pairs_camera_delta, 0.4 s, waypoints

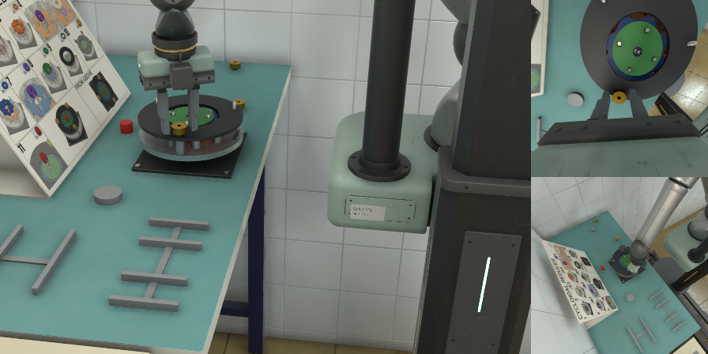R -139 -86 1217, -1 87 49, 95 -15 28, 34. Camera 614, 1 -87 -49

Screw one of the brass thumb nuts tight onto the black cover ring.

position x=+0 y=+1 z=+0 rotation rx=+0.6 ry=-44.7 rz=-25.0
